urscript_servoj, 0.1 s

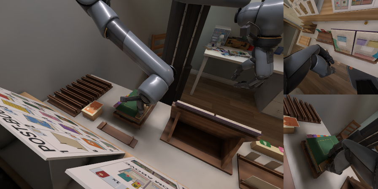R joints 15 55 -63 104 71 -86 -133, 270 -271 82, 0 1 -100, -100 3 0, 27, tips 17 25 123, 25 69 125, 6 69 124, -13 40 66. L joints -1 27 -52 134 3 -113 76, 307 86 271, -44 -8 -90, -83 -34 44, 10, tips 17 -33 124, 25 -60 124, 6 -61 125, -14 -61 121. Torso joints 931. Base. Camera 677 -337 513, -76 12 -64, 9 99 8
servoj([0.2639, 0.9680, -1.1008, 1.8099, 1.2427, -1.4971, -2.3147]) # right
rq_move(183) # right
set_thumb([0.017, 0.025, 0.123]) # right
set_index([0.025, 0.069, 0.125]) # right
set_middle([0.006, 0.069, 0.124]) # right
set_ring([-0.013, 0.040, 0.066]) # right
servoj([-0.0243, 0.4632, -0.9116, 2.3393, 0.0551, -1.9764, 1.3245]) # left
rq_move(228) # left
set_thumb([0.017, -0.033, 0.124]) # left
set_index([0.025, -0.060, 0.124]) # left
set_middle([0.006, -0.061, 0.125]) # left
set_ring([-0.014, -0.061, 0.121]) # left
set_torso([0.931])
set_base([0.000, 0.000, 0.0000])

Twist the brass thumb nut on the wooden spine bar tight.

servoj([0.3516, 0.9364, -1.2736, 1.8477, 1.0589, -1.5984, -2.5311]) # right
rq_move(182) # right
set_middle([0.006, 0.068, 0.124]) # right
rq_move(227) # left
set_thumb([0.016, -0.033, 0.124]) # left
set_index([0.024, -0.060, 0.124]) # left
set_middle([0.006, -0.060, 0.124]) # left
set_ring([-0.013, -0.061, 0.121]) # left
